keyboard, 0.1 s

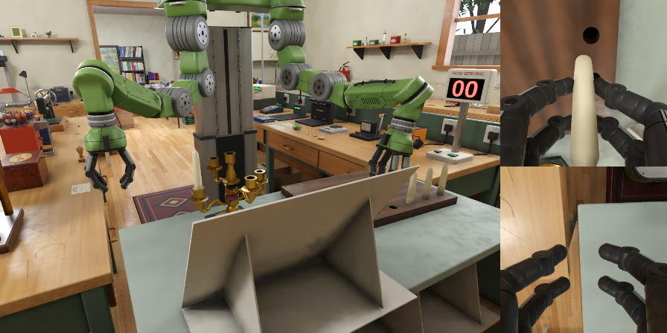R -355 291 721, 0 100 0, 89 0 45, 29, tips 18 -23 147, 18 22 147, -18 22 147, -18 -22 147. L 375 340 812, -23 97 -8, 29 -1 -96, 13, tips 19 14 146, 18 -15 146, -18 -6 142, -18 6 142. Base. Camera 1321, -1 33 94, 100 2 0

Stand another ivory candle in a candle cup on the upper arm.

L> a22 r7 w2 x13
